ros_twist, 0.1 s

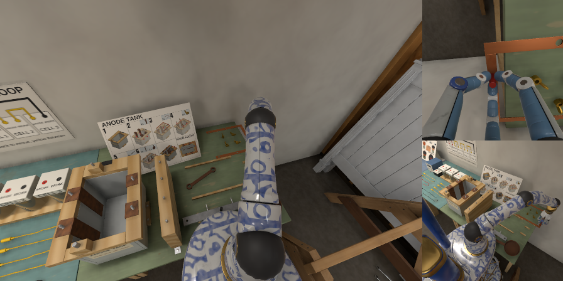R 601 -296 22, 0 -1 -100, 58 82 -1, 9, tips 0 -12 147, 10 6 148, -12 7 148. Base. Camera 16 128 773, 64 -19 -74, -29 -96 0

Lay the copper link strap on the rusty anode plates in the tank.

twist: {linear: {x: 0.003, y: 0.001, z: 0.002}, angular: {x: 0.00, y: 0.00, z: 0.00}}
gripper: {position: 0.010}
thumb: {thumb_x: 0.000, thumb_y: 0.085, thumb_z: -0.056}
index: {index_x: -0.108, index_y: -0.063, index_z: -0.090}
middle: {middle_x: 0.104, middle_y: -0.054, middle_z: -0.090}
cmd_vel: {linear: {x: 0.000, y: 0.000}, angular: {z: 0.00}}
